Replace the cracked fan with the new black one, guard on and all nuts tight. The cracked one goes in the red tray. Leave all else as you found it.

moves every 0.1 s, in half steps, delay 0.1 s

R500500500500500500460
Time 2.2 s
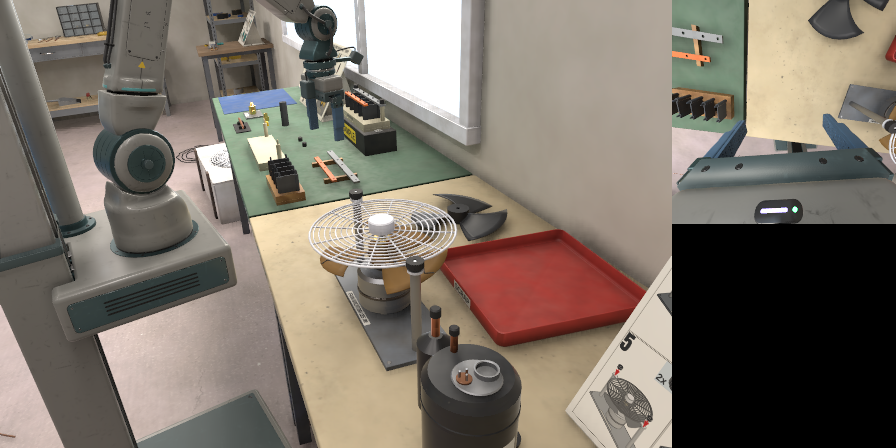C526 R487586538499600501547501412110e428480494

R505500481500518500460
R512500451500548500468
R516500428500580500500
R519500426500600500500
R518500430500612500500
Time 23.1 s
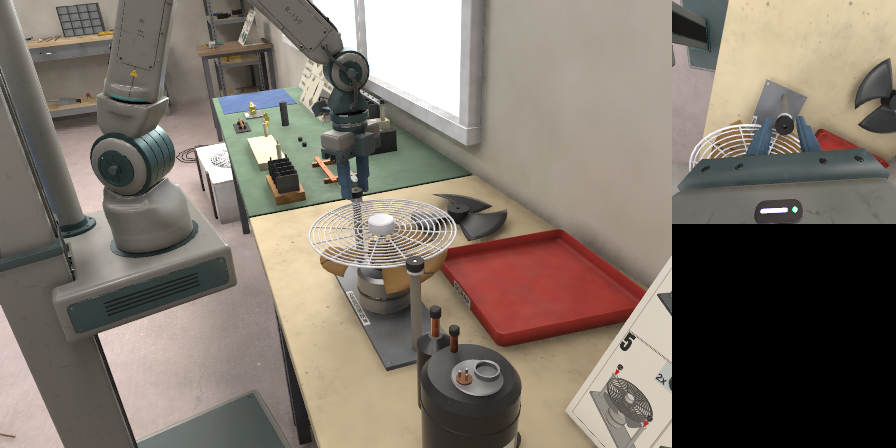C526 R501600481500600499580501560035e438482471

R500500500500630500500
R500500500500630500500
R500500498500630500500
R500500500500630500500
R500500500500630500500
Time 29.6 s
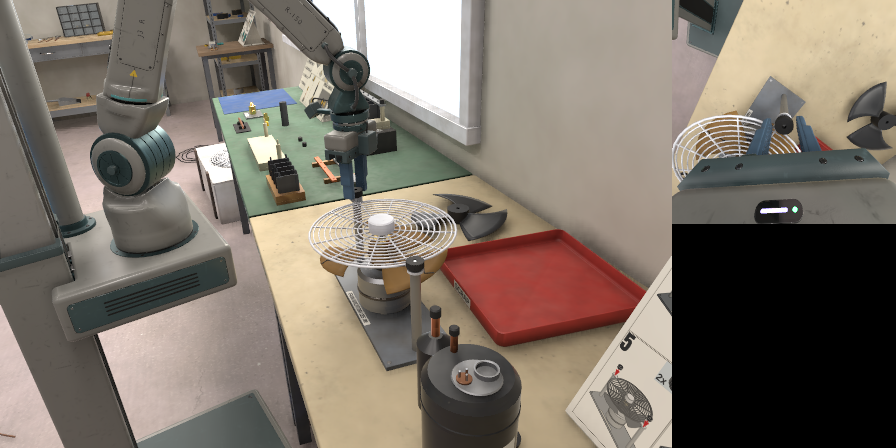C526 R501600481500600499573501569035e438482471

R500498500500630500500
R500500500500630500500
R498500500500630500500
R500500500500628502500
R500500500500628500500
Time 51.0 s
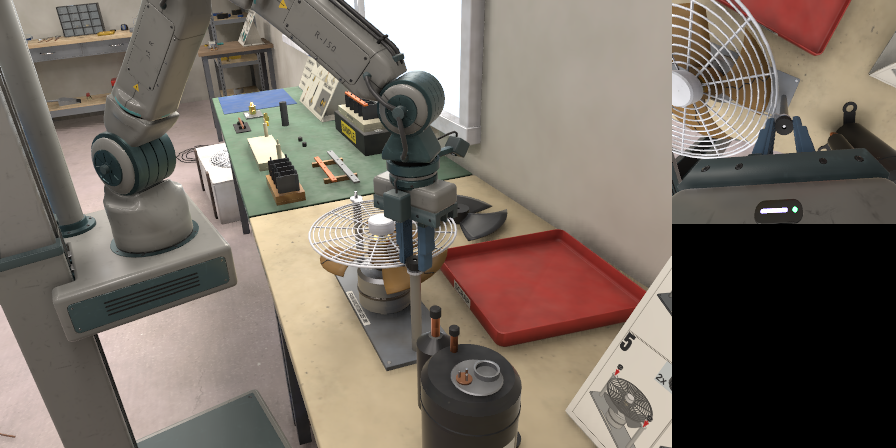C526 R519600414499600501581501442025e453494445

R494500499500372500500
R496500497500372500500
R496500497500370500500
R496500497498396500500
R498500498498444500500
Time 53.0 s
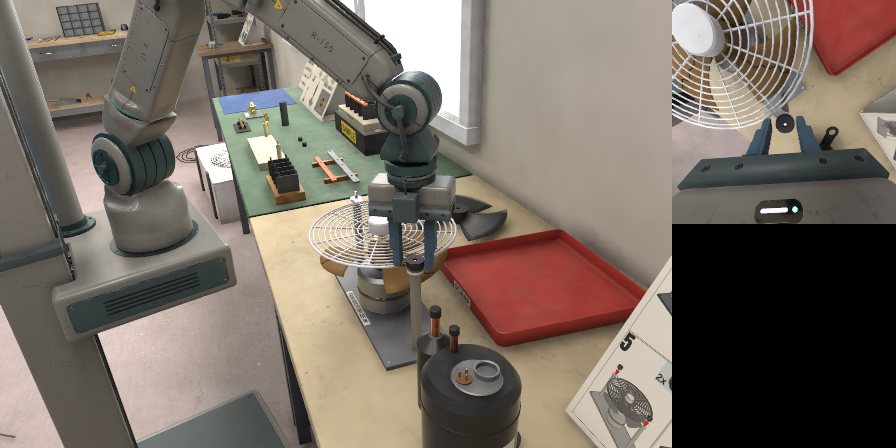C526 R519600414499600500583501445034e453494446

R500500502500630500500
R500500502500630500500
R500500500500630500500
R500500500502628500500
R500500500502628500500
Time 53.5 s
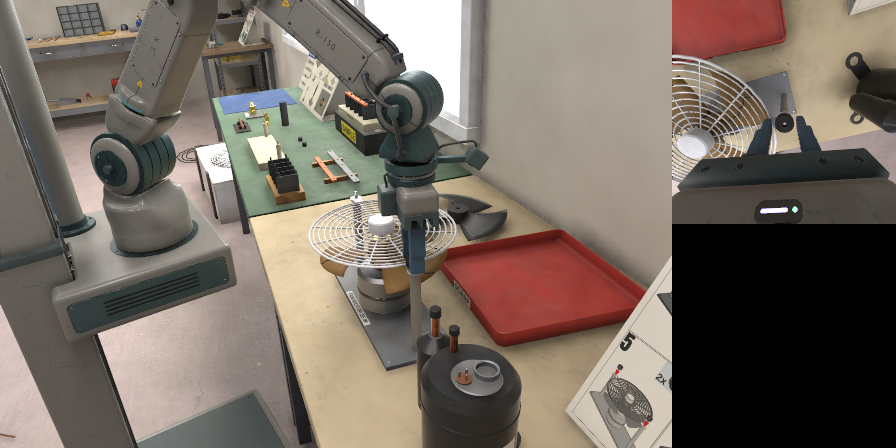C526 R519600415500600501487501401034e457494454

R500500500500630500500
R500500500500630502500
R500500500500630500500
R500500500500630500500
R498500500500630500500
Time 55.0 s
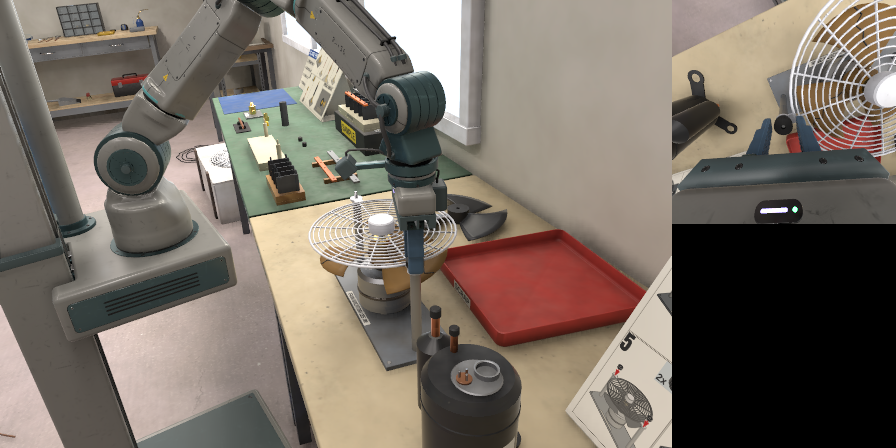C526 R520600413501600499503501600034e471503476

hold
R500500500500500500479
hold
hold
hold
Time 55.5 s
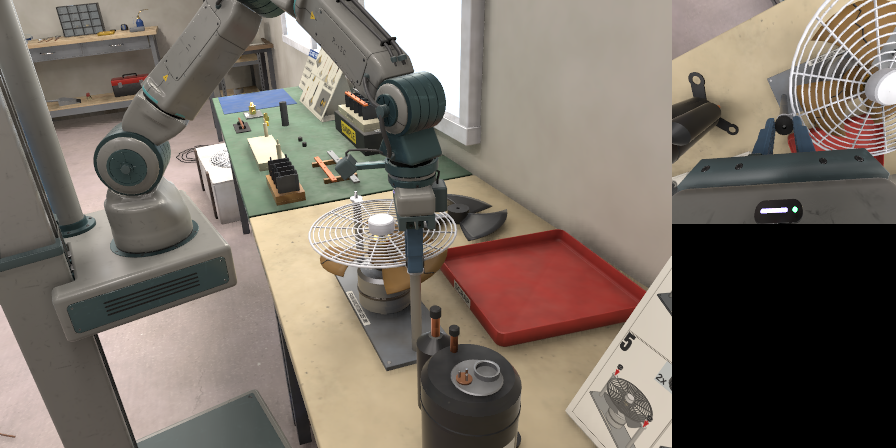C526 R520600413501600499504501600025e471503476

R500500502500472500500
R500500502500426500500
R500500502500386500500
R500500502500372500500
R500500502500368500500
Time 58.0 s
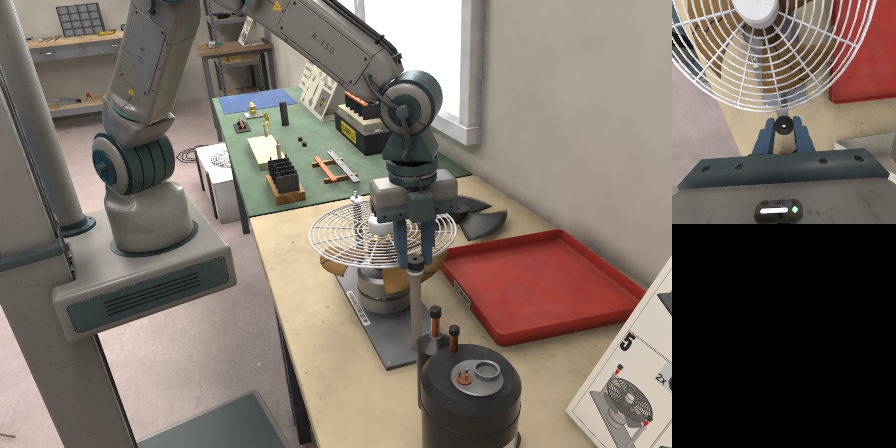C526 R519600413499600500593501537025e450495439

R498500500498444500500
R498500500498482500500
hold
hold
R498500500500500500514
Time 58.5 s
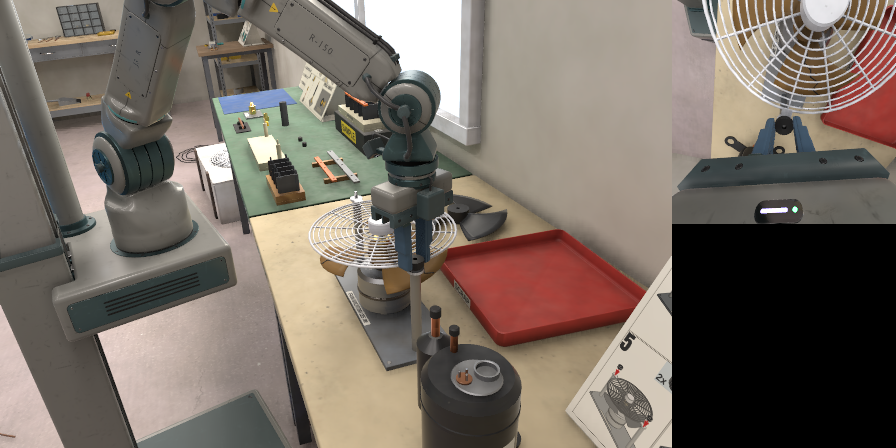C526 R520600413500600499581501559025e449495437

R498500500500500500510
hold
hold
R500498500500526500500
R500498500500574500500
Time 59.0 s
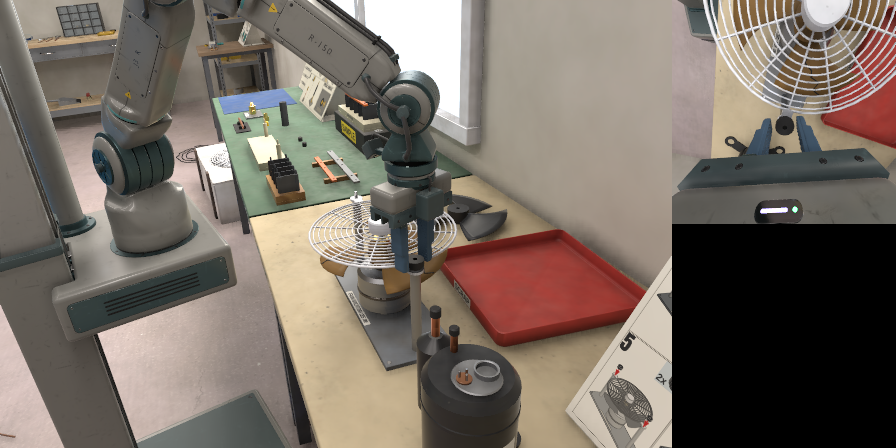C526 R519600413500600499581501558035e449495437

R500500500500614500500
R502500500500628500500
R500500500500630500500
R500500500500630500500
R500500500500630500500
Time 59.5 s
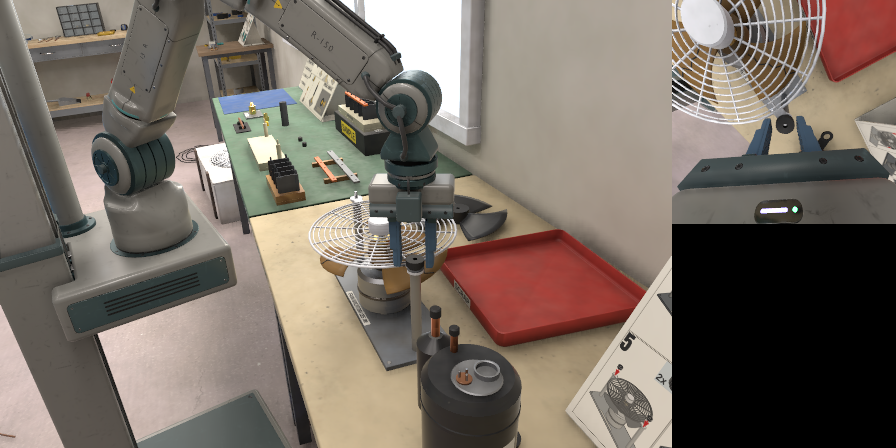C526 R519600414499600500594501465035e452494444

R500500500500630500500
R500500500500630500500
R500500500500630500500
R500500500502628500500
R500500500502628500500
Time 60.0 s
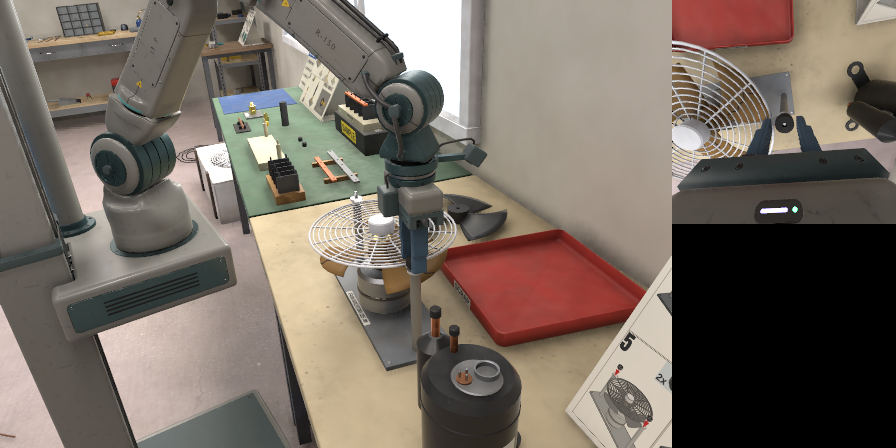C526 R519600415500600501509501400035e456494452

R500500500500630500500
R500500500500630502500
R500500500500630500500
R500500500500630500500
R500500502500630500500
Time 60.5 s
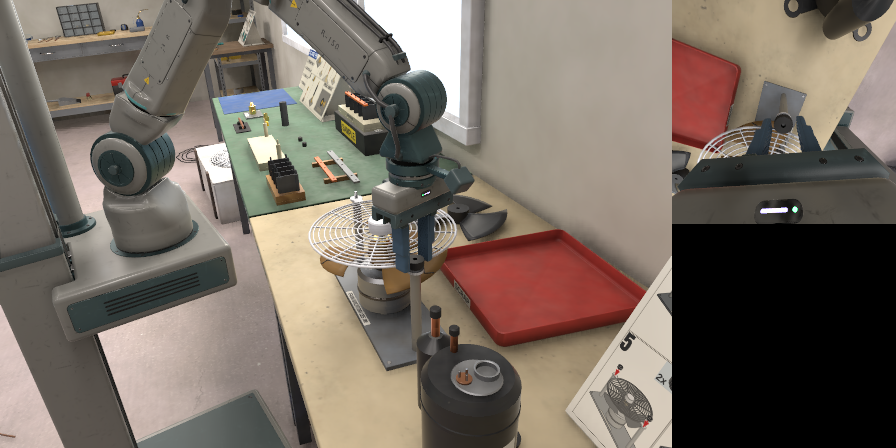C526 R520600415501600501414501449035e460495459

R500500502500628500500
R500500500500628500500
R498500500500630500500
R500500500500630500500
R500500500500630500500
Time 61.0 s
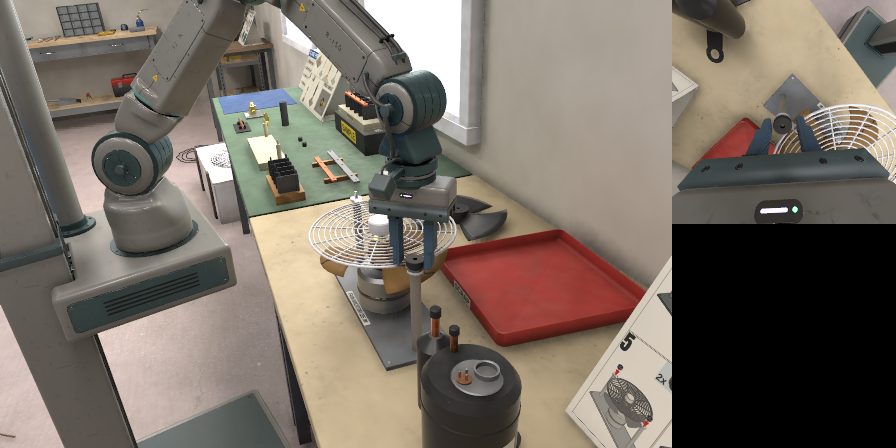C526 R521600414501600500416501555035e465498468

R500500500500630500500
R500500498500630500500e519518530
R500500500500602500500
R500500500500554500500
R500500500500516500500
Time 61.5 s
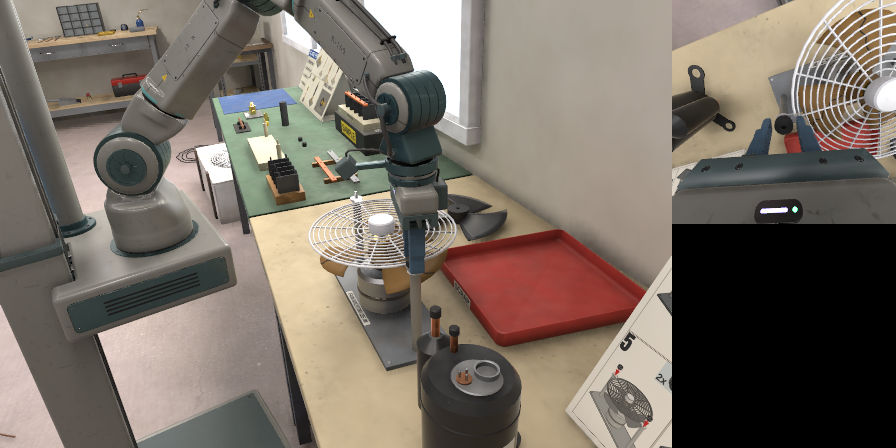C526 R520600413501600499501501600035e470502475

hold
hold
R500500500500500500479
hold
hold
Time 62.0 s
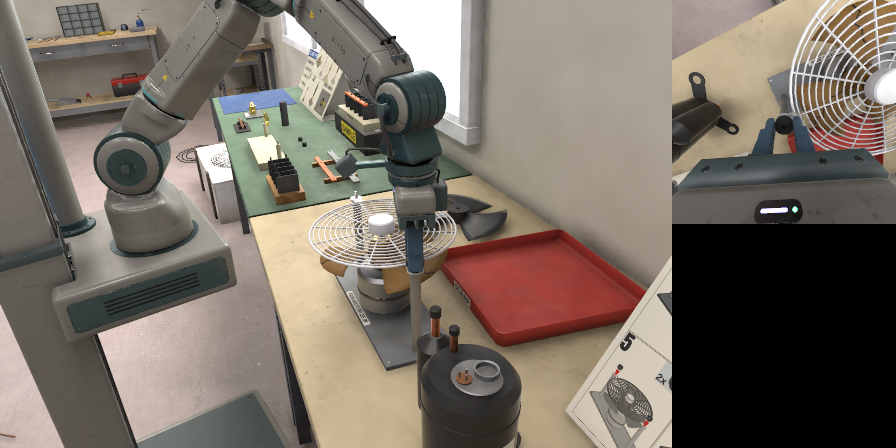C526 R520600413501600499504501600025e471503476

hold
R500500500500492500500
R500500500500450500500
R500500502500404500500
R500500502500376500500
R500500502500370500500
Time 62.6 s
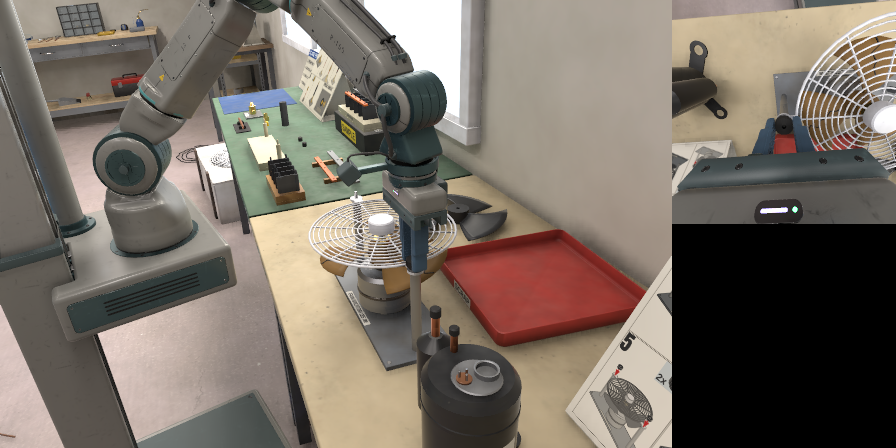C526 R521600413501600499462501593024e469501473

R500500502500370500500
R500500502500370500500
R498500502500370500500
R497500504500370500500
R497500504502370500500
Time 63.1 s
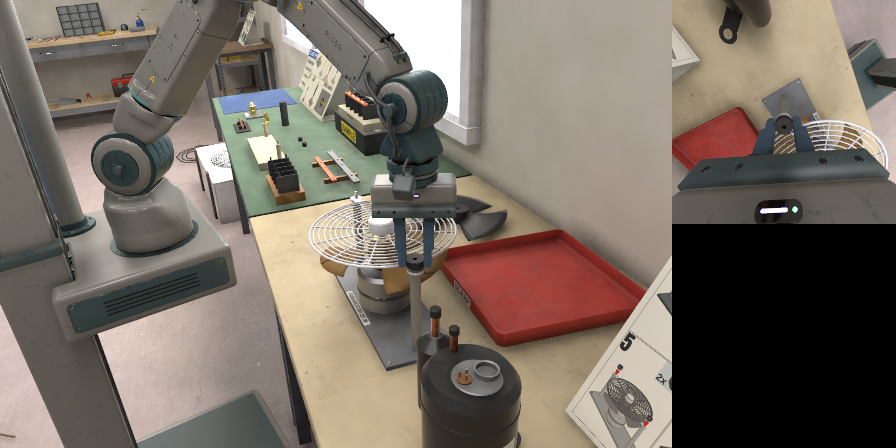C526 R521600414501600500400501506024e464497465

R497500504502370500500
R495500503502370500500
R495500503500370502500
R495500503500370502500
R495500503502368502500
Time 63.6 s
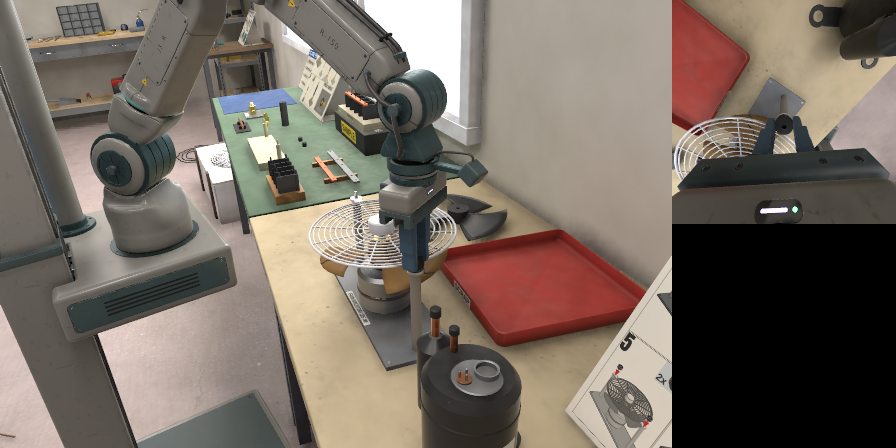C526 R520600415501600501451501413024e459495457

R496500501500370502500
R496500501500370502500
R496500501500370502500
R496500501500370502500
R496500501500370500500
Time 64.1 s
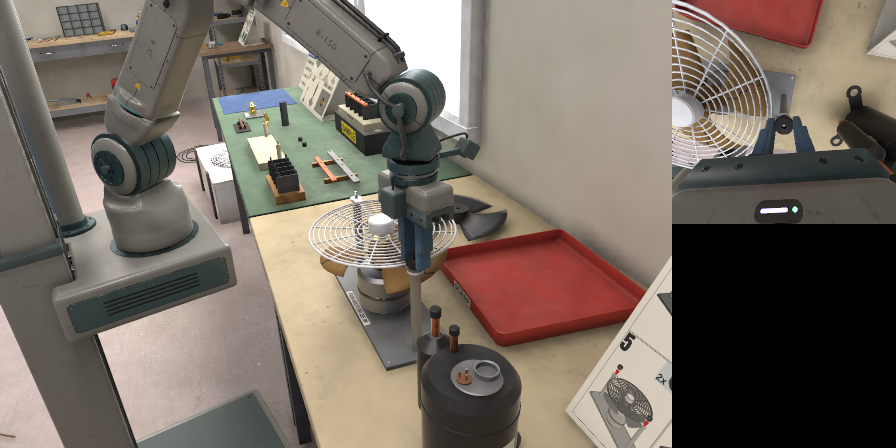C526 R519600414499600500566501425024e454494448

R496500501500370500500
R496500499500370500500
R496500499500370500500
R496500499500370500500
R498500500500378500500
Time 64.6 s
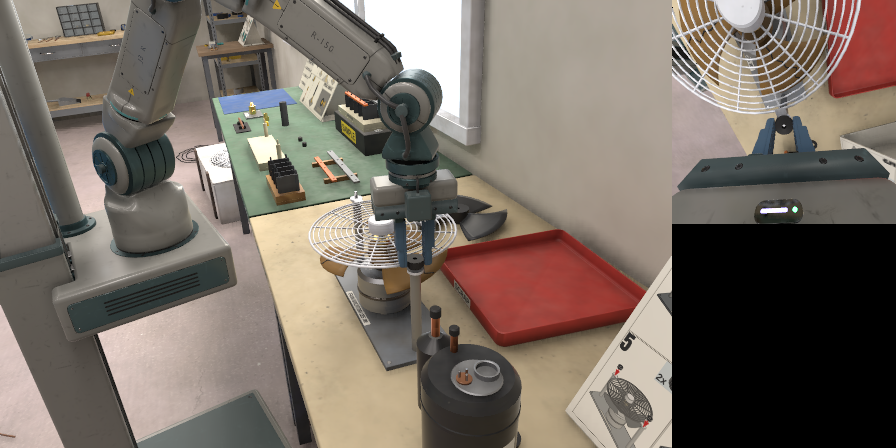C526 R519600413499600499599501516024e451494441

R498500500500420500500
R498500500500466500500
hold
hold
R498500500500500502514
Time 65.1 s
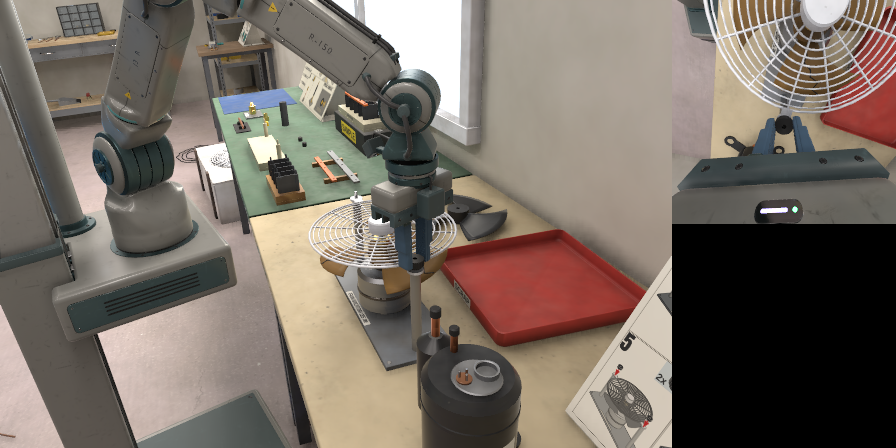C526 R520600413500600499581500559024e448495437

R498500500500500502510
hold
hold
R500500500500508500500
R500500500500550500500
R500500500498596500500
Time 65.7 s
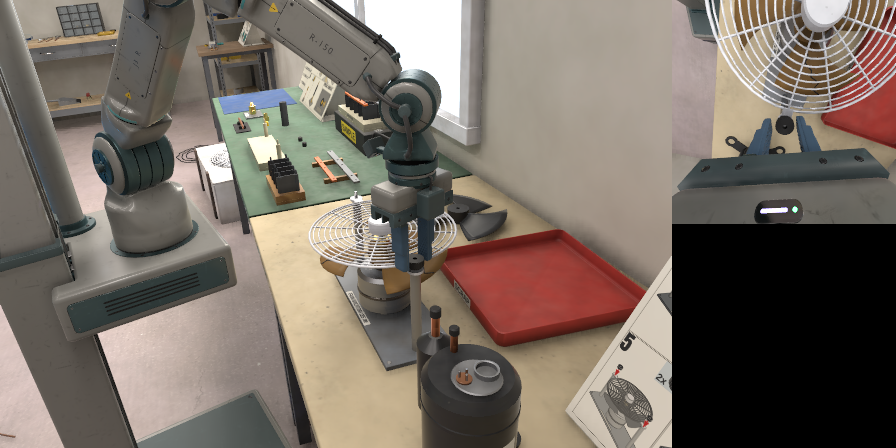C526 R519600413499600499582501558034e449495437

R502500500498624500500
R500500500500630500500
R500500500500630500500
R500500500500630500500
R500500502500630500500
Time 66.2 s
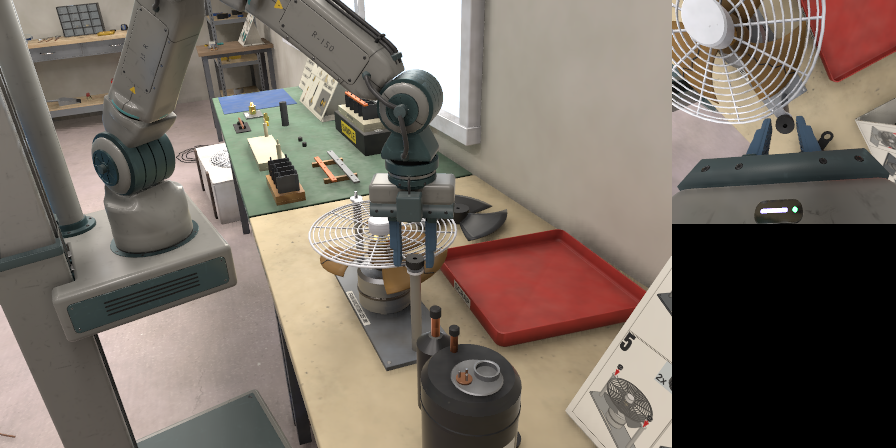C526 R519600414499600500589501454034e453494446

R500500500500630500500
R500500500500630500500
R500500500500628500500
R500500500500628500500
R500500500500630500500
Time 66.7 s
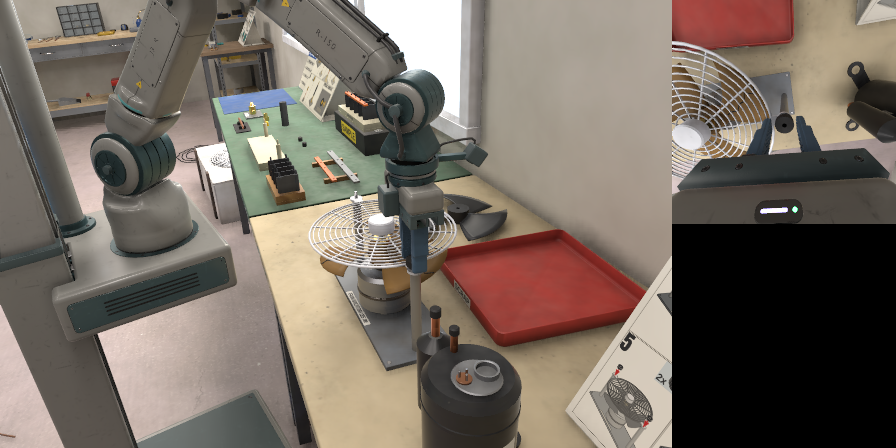C526 R519600415500600501509501400034e456494452

R500500500500630500500
R500500500500630500500
R500498500500630500500
R500498500500630500500
R500500500500630500500
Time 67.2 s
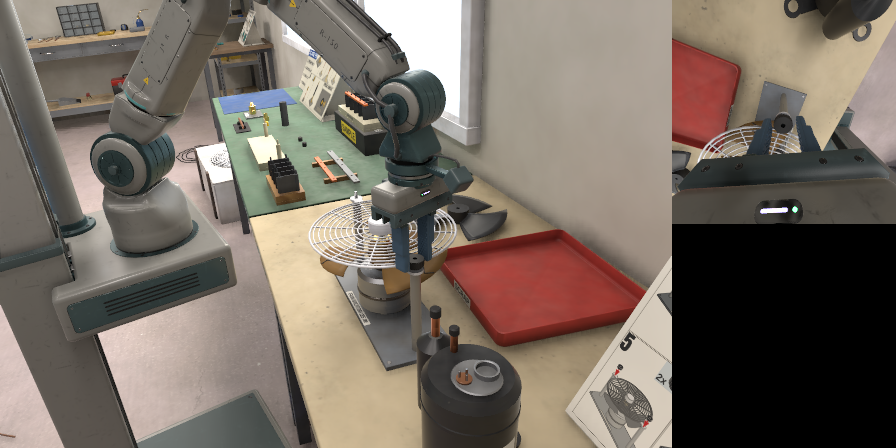C526 R520600415501600501414501449034e461495460

R500502500500628500500
R500500502500628500500
R500498502500630500500
R500500500500630500500
R500500498500630500500
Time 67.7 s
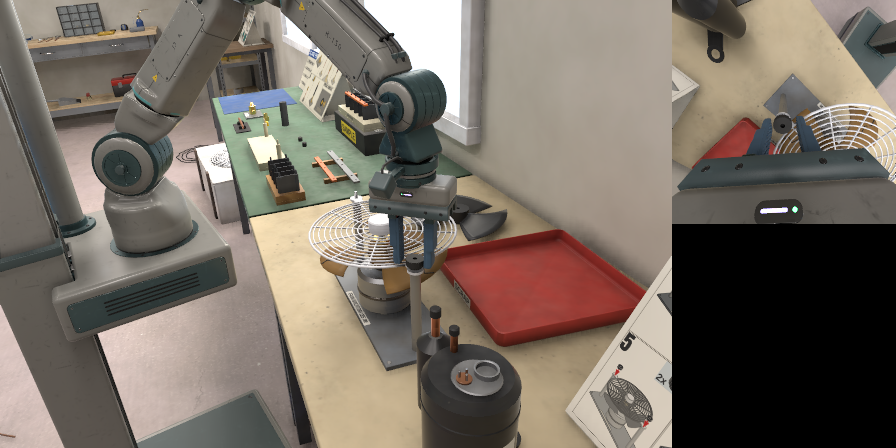C526 R521600414501600500416501555034e466498469

R500502500500630500500
R500500500500622500500
R500500500500580500500
hold
hold
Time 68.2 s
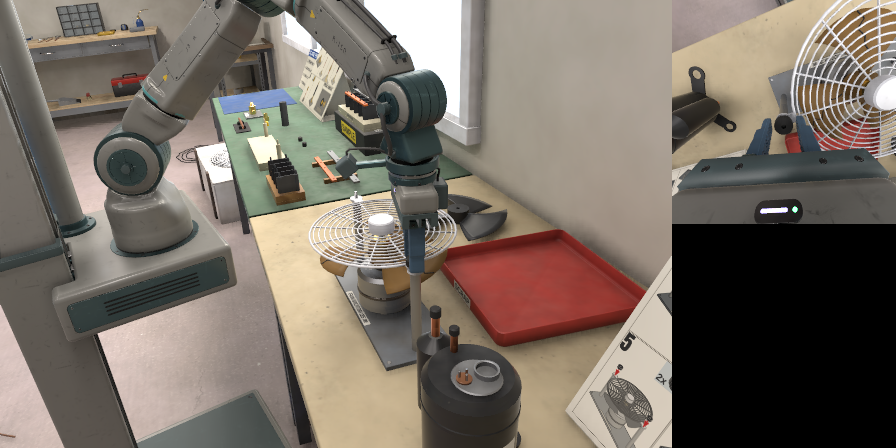C526 R520600413500600499501501600034e471503476

R498500500500500500500
hold
hold
R500500500500500500480
hold
hold
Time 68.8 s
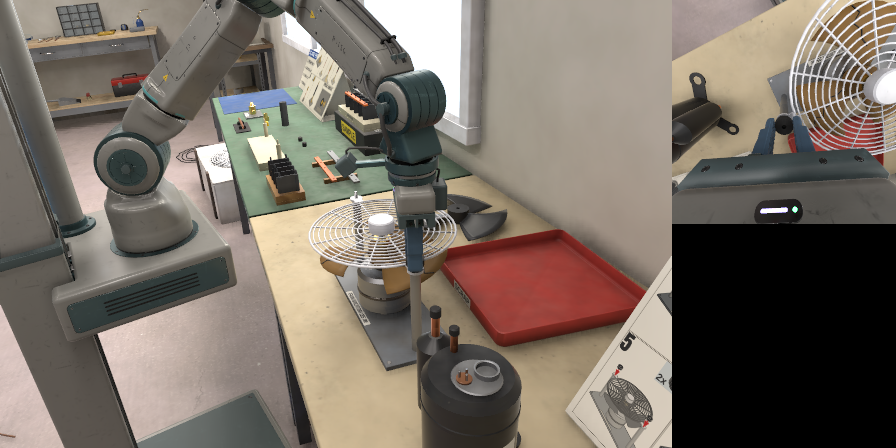C526 R520600413500600499504501600024e471503476

hold
R500500502500472500500
R500500500500424500500
R500500500500386500500
R500500502500372500500
R500500502500372500500
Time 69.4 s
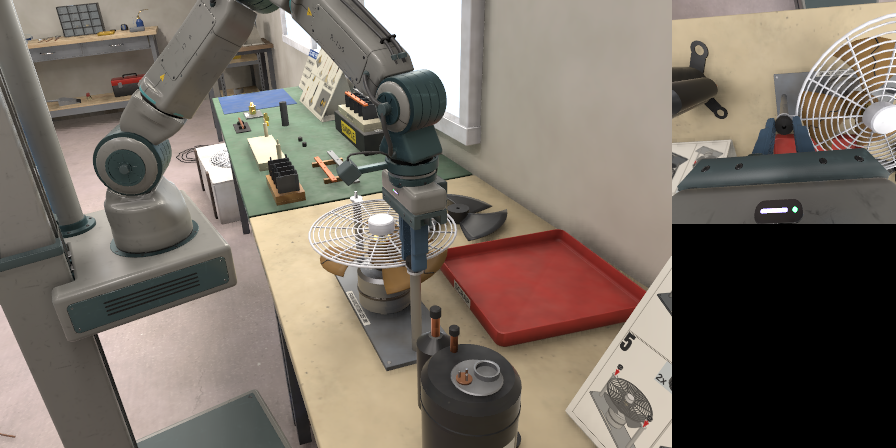C526 R521600413501600499452501588024e468500471

R500500502500370500500
R499500504500370500500
R499500504500370500500
R497500504502370500500
R497500504502370500500
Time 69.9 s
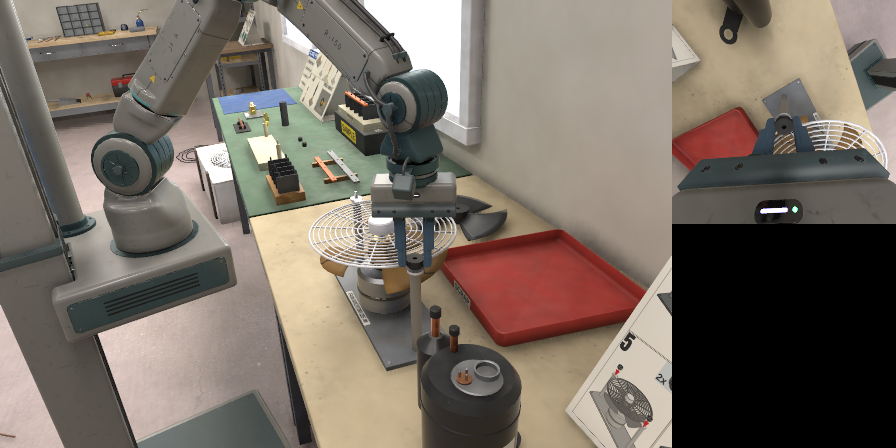C526 R521600414501600500400501506024e463497464

R497500504502370500500
R497500504500370502500
R495500503500370502500
R495500503502372502500
R495500503502372502500
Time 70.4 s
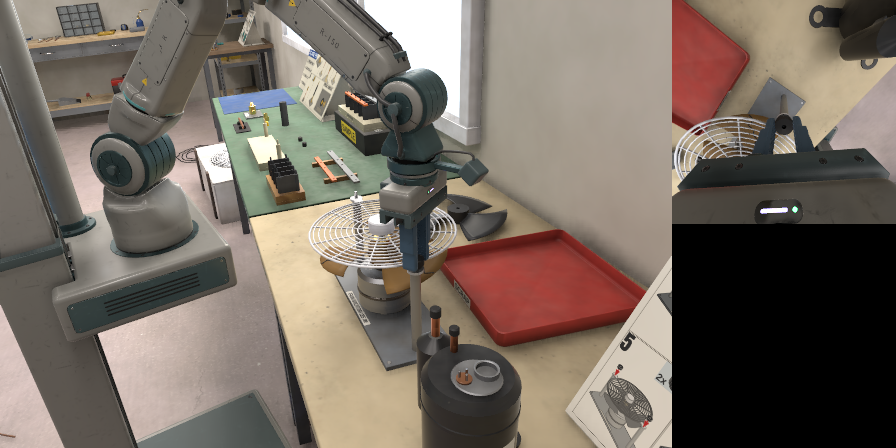C526 R520600415501600501451501413024e459495456

R495500503500370502500
R496500501500370502500
R496500501500370502500
R496500499500370502500
R496500499500370500500
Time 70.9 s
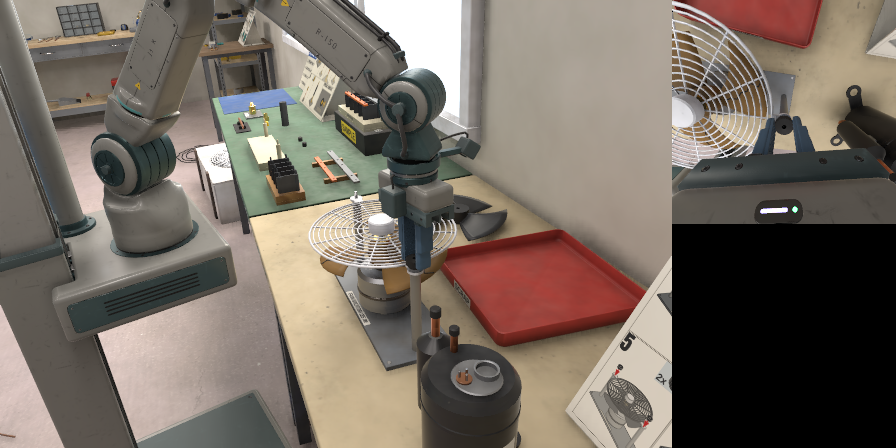C526 R519600415499600500557501418024e454494449

R496498499500398500500
R498494500500446500500
R498492500
hold
R498498498500500500500
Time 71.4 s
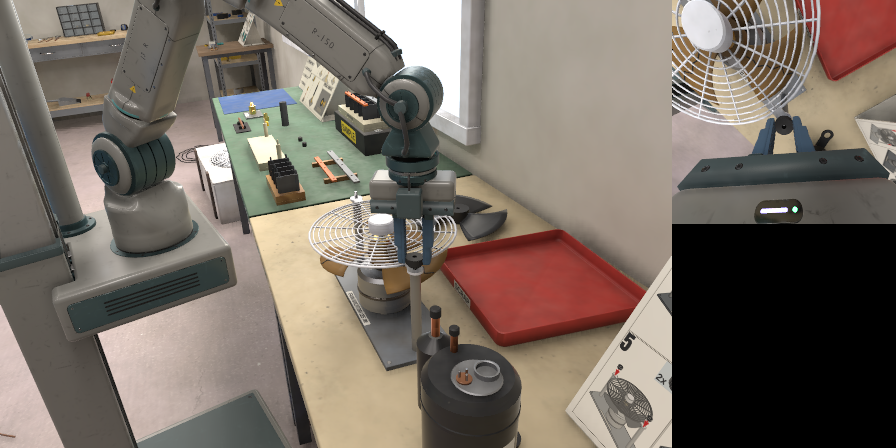C526 R519599414499600500596501473024e451494444

hold
hold
R493474495500504500500
R482452487500510500500
R451454465500536502500
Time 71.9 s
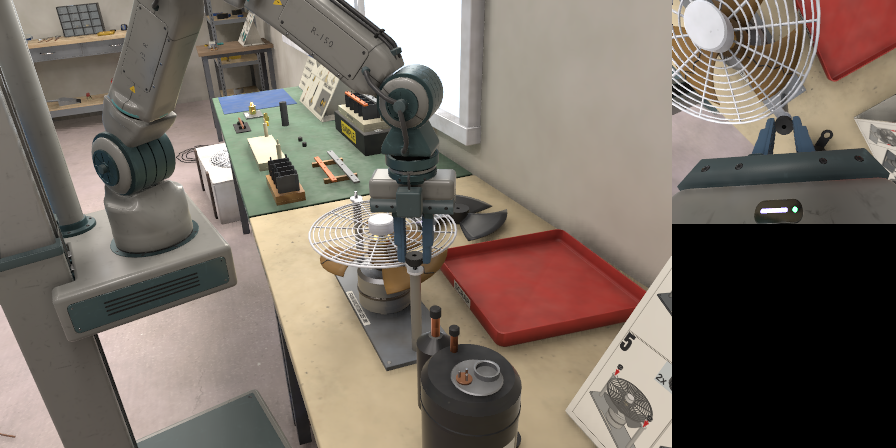C526 R519598414499600500596501473024e451493445

R425480451500564502500
R411498438500586500500
R407504436500596500500
R413524439500600500500
R428550447500600500500
